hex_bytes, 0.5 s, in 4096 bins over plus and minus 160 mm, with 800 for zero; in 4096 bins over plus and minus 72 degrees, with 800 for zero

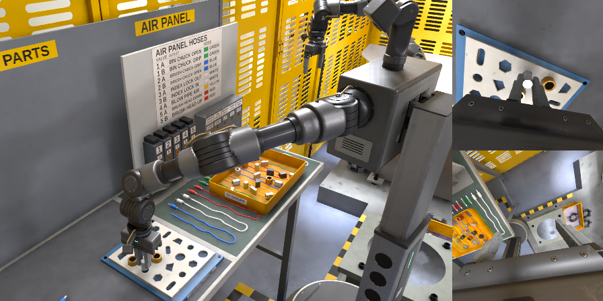R 427 569 1791, 0 100 0, 70 0 71, 110. L -231 879 835, 0 100 0, -91 0 42, 19. Base. Camera 936, 1 50 87, 100 -2 0

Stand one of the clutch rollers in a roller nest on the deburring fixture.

8008008008008008000008047F98CE800800800FFF800800800
